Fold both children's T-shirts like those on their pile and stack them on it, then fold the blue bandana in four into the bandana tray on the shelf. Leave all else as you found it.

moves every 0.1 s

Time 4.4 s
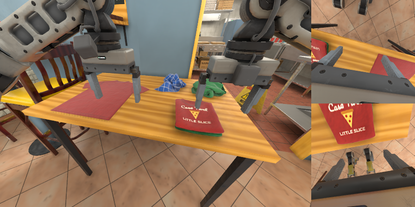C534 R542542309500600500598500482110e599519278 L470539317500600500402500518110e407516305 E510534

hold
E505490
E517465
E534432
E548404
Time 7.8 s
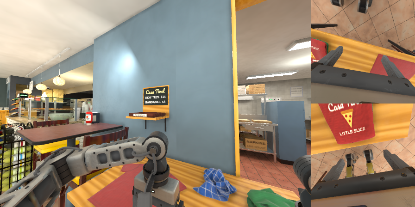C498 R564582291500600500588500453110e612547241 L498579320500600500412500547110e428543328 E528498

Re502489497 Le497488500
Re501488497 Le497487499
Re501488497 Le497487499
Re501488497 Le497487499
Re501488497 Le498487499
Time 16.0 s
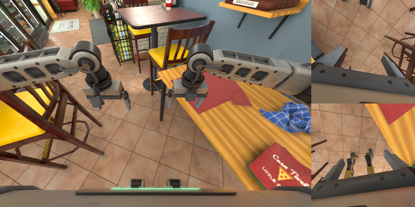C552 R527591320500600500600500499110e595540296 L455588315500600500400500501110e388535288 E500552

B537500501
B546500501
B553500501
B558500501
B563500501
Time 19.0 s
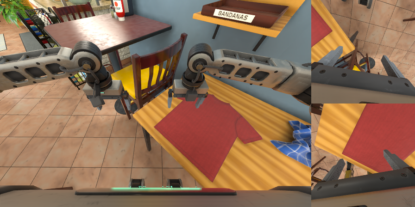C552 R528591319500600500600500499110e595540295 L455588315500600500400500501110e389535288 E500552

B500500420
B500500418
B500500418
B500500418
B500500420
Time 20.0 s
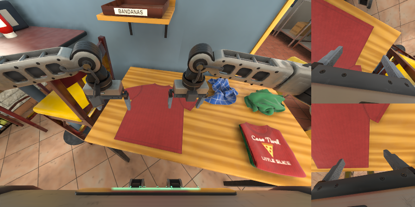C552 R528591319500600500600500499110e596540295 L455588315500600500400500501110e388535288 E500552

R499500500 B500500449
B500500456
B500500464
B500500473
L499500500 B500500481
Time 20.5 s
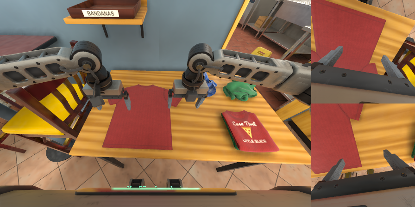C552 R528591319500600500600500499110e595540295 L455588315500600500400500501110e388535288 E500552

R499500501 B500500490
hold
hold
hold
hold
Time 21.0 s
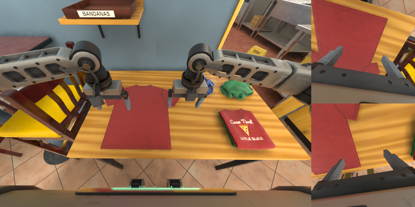C552 R527591320500600500600500499110e595540295 L455588315500600500400500501110e388535287 E500552

R501502510500500500495 L512503495500500500495
R501505520500500500489 L524506489500500500489
R501507525 L532509486
R501508527500500500492 L534510485500500500492
R501509530 L536511483
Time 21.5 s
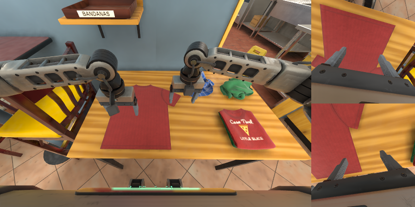C552 R528594329500600499600500499091e592541297 L467591309500600500400500501091e397538295 E500552

R501510532501500500492 L537512483500500500492
R501512532 L538513483
R501513532500500500491 L538514484500500500491
R501513532 L538515484
R502513531501500500490 L536517484500500499490
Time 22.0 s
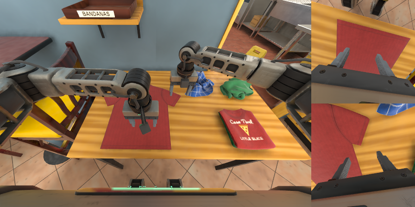C552 R528600347500600499600500499074e584542301 L488598300499600500400499501074e416544304 E500552

R502514528 L534518484
R501515526501500500490 L532518486500500499490
R501516523 L529518487
R502516521500500500490 L525518488500500500490
R502516517 L521518490
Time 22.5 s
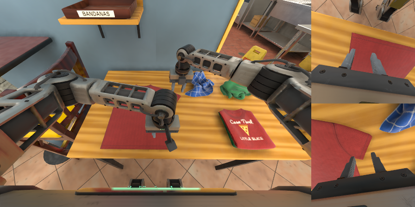C552 R529608360500600499600500499044e574545305 L504608293499600500400499501044e434552306 E500552

R501516514501500500491 L517518492500500500491
R500517510 L511518495
R500518505 L507517498
R500519502 L503519499
R500519501 L501520500
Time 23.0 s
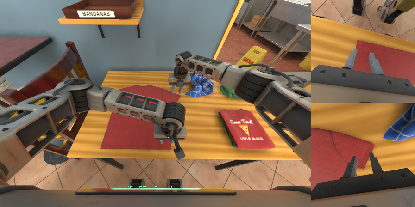C552 R530618365500600500600500499035e568549305 L510618290499600500400499501035e440557304 E500552

R501518500 L500519500
R501517500500500500503 L500517500500500499503
R500513500 L500513500
R500510500500500500496 L499509501501500500496
R500507500 L499506501
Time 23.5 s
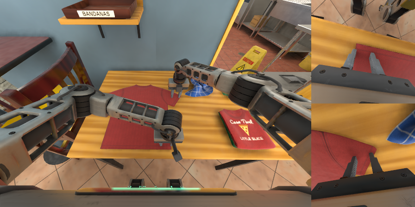C552 R530626365500600500600500499033e565552305 L510627290500600500400500501038e440560303 E500552

R500505500 L500505500500500500500
R500503500 L500503500
L500502500
R500501500
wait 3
R500502500 L500503500
R500503500 L500505500
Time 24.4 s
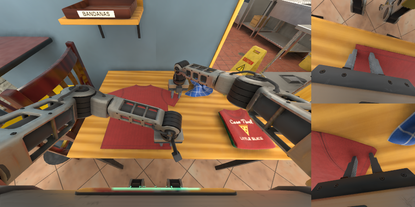C552 R530628365500600500600500499034e564553305 L510628291500600500400500501034e440561303 E500552

R500503500
hold
hold
R499503500500500500493 L499505500500500500493
R498503500500500500490 L498504500500500500490
R497503500 L498504500
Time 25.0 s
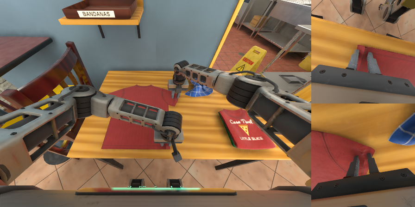C552 R530628365500600500600500499024e564553305 L510628291499600501400499501024e440561303 E500552

R497503500500500500494 L497505500499500499493
R497503499
R498503500499500500495 L496504500500500500496
R498503500
R498503500500500501496 L496504500500500500496
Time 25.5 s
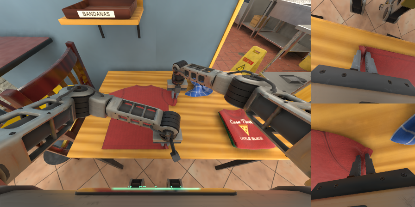C552 R528628365501600500600499499013e562553305 L509628291500600501400500501013e439561303 E500552

R497503500 L495504500
R497503500500500500497 L496504500499500500497
R497503500 L496504500
R498503500 L496504500
R498503500 L495504500500500501500
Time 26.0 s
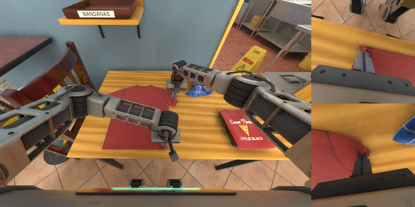C552 R527628365500600500600500499003e562553305 L508628291501600500400501501005e437561303 E500552

R497503500
L496504501
hold
hold
hold
R499497499 L498500501
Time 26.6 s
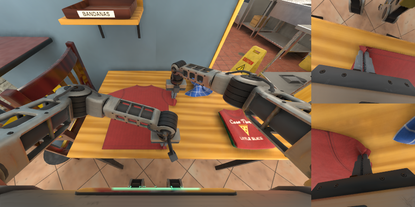C552 R527628365500600500600500499003e561553305 L507628291500600500400500501005e437561303 E500552

R499491499 L498497501
R500486500 L499493500
R499483501 L500489499
R500483501 L500489500
R500486500 L500492501
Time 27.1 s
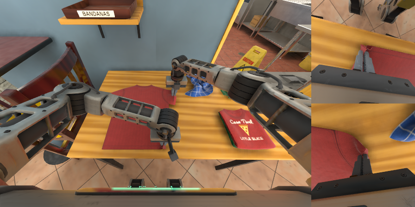C552 R526620365500600500600500500003e564550306 L507624290500600500400500501005e436559303 E500552

R500492500 L500496501
L500498500
hold
hold
hold
R502497500 L503500500
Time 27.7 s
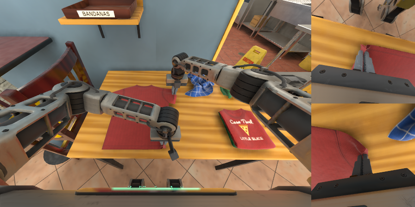C552 R526618365500600500600500500003e565549306 L507622291500600500400500501005e436558304 E500552

R504494500 L507499500
R507491500 L511498500
R508490499 L512498500
R508488500 L513497500
R508488501 L514497500
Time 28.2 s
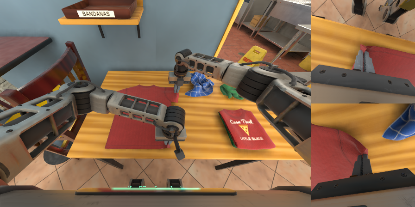C552 R530613365500600500600500499003e569547305 L512621291500600500400500501005e442558304 E500552

R509488501 L514497500
R509488500 L514497500
R509488500 L513497500
R508489500 L512498500
R508491500 L511498500
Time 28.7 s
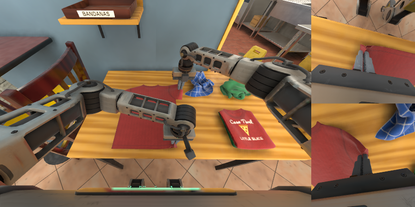C552 R534607365500600500600500500003e574543305 L519620291500600500400500501005e449557304 E500552

R506493500 L509498500
R503496500 L505498500
hold
hold
R500500500
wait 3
R499500500
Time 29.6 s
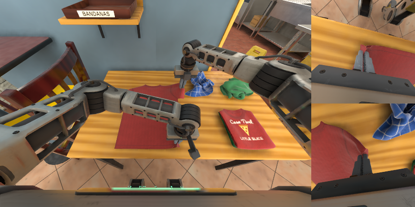C552 R536605365500600500600500500003e575543305 L522619291500600500400500501005e451557304 E500552

R496498500501500500500 L498500500500500499500
R493496500502500500500 L496500500
R491495500502500499500 L496499500500500499500
R490495500502500499500 L496499500500500498500
R488495501503500499500 L495499500500500498500
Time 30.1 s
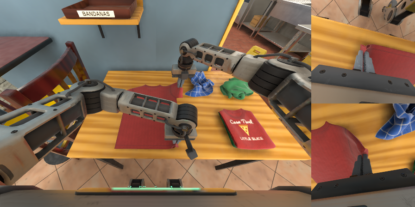C552 R532603365501600503600499499003e574542305 L520619291502600500400502501005e448557304 E500552

R487496501504500500500 L494500500500500498500
R486496500503500500500 L494500500500500498500
R487496500503500499500 L494500500500500498500
R485496501504500499500 L493499500500500498500
R484497501504500499500 L493499500500500498500
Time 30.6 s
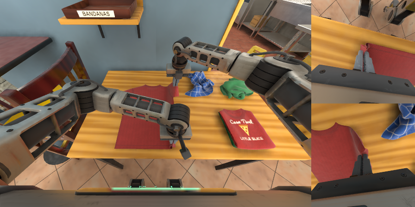C552 R525601365502600509600498499003e572541306 L516619291506600500400506501005e443557304 E500552

R483497501504500499500 L493499501500500497500
R483497501504500499500 L493499501500500497500
R481498500505500499500 L492500500500500497500
R480500499505500499500 L493500500499500497500
R480501500505500499500 L493501500499500497500
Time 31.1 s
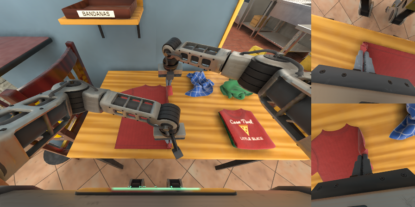C552 R515600365504598518600496499003e566540308 L513618291511599500401511501005e436557304 E500552

R479502501505500499500 L492501500500500497500
R478504501506500498500 L492502499500500496500
R477505500506500498500 L492502500500500496500
R477506499506500499500 L493502500500500497500
R478507499506500499500 L493503500500500497500
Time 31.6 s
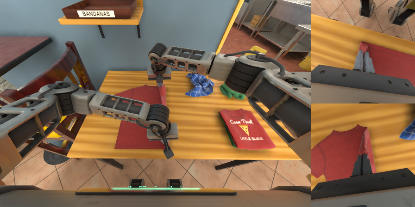C552 R503602366507596528600493498003e557541308 L508619291517598500402517501004e428558302 E500552

R480509499506500499500 L493503499500500496500
R482510500506500498500 L493503500500500496500
R483511501505500498500 L494505500500500496500
R484514500504500498500 L494507501500500496500
R485516500504500499500 L495506501500500495500
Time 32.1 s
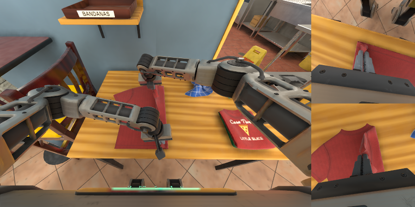C552 R493608366510592537599490497003e548544308 L505622291525597500403525501004e420559300 E500552

R486517501504500499500 L496506501500500495500
R489516501503500498500 L496505500500500496500
R490515499503500498500 L496504500500500496500
R491513500 L498502500500500495500
R493513500501501499500 L499501500500500495500
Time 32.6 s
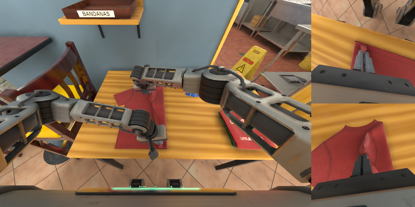C552 R487616366513590542599488496003e539548306 L503624291533594500406533501004e414561296 E500552

R494512500500501498500 L499500499500500496500
R495510500500500498500 L500500499500500496500
R496508499 L500500500500500496500
R497508499500500499500 L500500500500500496500
R497507500 L500500500500500497500
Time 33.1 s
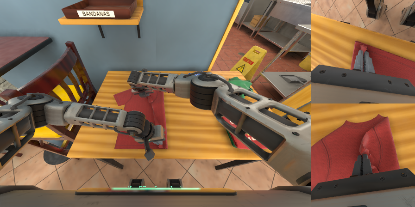C552 R485622366516590542599485496003e532551303 L503624291540592500408540501004e409562294 E500552

R498506500501500498500 L500500500500500498500
R499504500
L500500500500500499500
hold
hold
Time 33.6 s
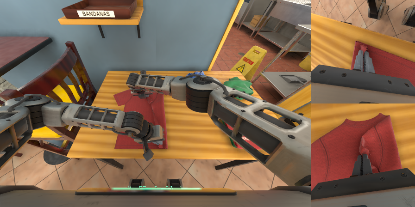C552 R484624366517589542598483496003e530552302 L503624291542591500409542501004e408562293 E500552

R498500500
R495500500
R494500500
R495500500
R495500500
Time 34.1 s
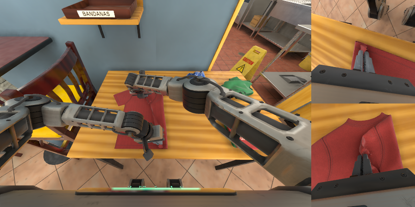C552 R482624366517589542598483495003e527552301 L503624291542591500409542501004e408562293 E500552

R496500500499500500505 L500500500500500500504
R497499500
R497499500500500500506 L499500500500500500509
R498500500
R498500501501500500507 L498499500500500500507
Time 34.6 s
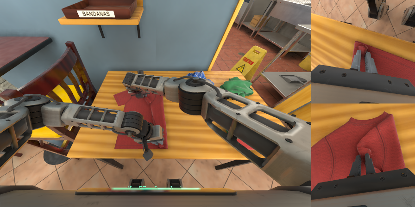C552 R480623365517589542598483496013e524552300 L503624291542591500409542501013e408562293 E500552

R498500501 L497499500
R498500500 L497500500
R497498500 L496498500
R495495500 L494496500
R494491500 L492492500
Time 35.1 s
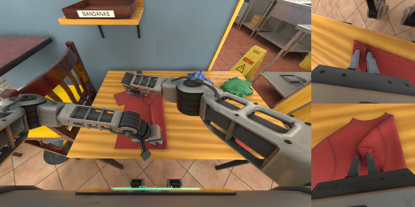C552 R478622366517589542598483496020e522552299 L500623291542591500409542501020e406561292 E500552

R494488500 L491488500
R493486500 L490485500
R493485499 L489485500
R495490500 L492491500
R498497500
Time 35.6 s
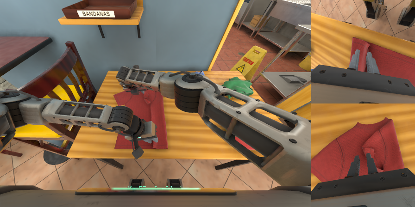C552 R475616366517589542598483495020e521548299 L495616291542591500409542501020e401556291 E500552

hold
hold
hold
R509495500 L494496501
R519490500 L488491503
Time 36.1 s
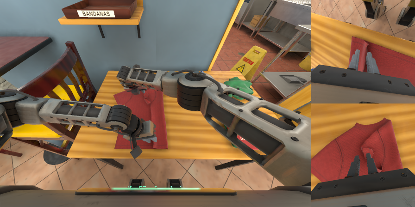C552 R478614366517589542598483495020e523548300 L494615291542591500409542501020e400555291 E500552

R526486499e539496517 L484488506
R528485496 L481488508
R530483494 L478487511
R532482492 L476487513
R534485489 L473488515
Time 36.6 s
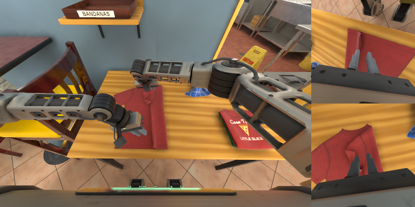C552 R493606362517589543599483496020e546544308 L482608297542591500409542501020e390548285 E500552

R534488487 L471490518
R534491485 L469493520
R534494482498501500504 L467495521500500501503
R533499477493500502500 L465498523500500506500
R531502472488500505505 L463500525500500512503
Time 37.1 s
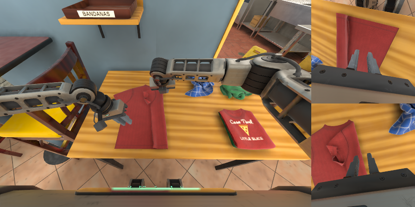C552 R512602352515592537599486497027e568541307 L464605308537593500407537501026e381540277 E500552

R530503467486500505500e539505488 L462502527500500514500
R529503462485500505503 L462501529500500514503
R528504458486500505500 L463501530500500514500
R527505456487500505500 L465500531500500513503
R523505456487500505500 L468500530500500512500
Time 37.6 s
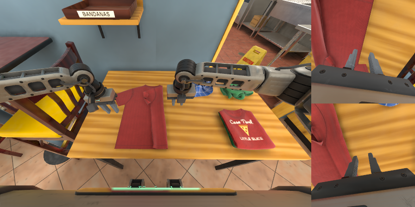C552 R526604331505599514600495499030e589543299 L444606324513599500401513501032e382537279 E500552

R520505458488500504504 L470500529500500511500
R517505461490500503500 L473500527500500510500
R514504467492500503500 L477499523501500508500
R508503481495500502500 L487499513
R503501494 L496500504500500501505
